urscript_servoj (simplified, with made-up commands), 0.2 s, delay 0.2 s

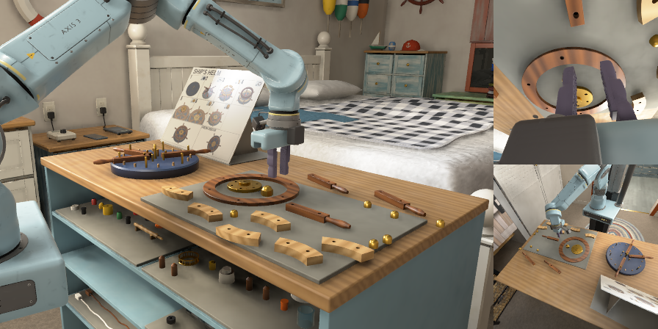R joints -20 50 -41 88 18 66 27, 630 -45 89, -1 -1 -100, -97 -24 1, 26. Torso joints 505. Base. Camera 95 -767 332, 51 82 -25, 85 -53 1
servoj([-0.3501, 0.8680, -0.7147, 1.5431, 0.3201, 1.1486, 0.4652])
rq_move(163)
set_torso([0.505])
set_base([0.000, 0.000, 0.0000])

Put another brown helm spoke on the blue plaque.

servoj([-0.1887, 0.9529, -0.6808, 1.4289, 0.3239, 1.1705, 0.3958])
set_base([0.000, 0.000, -0.0004])
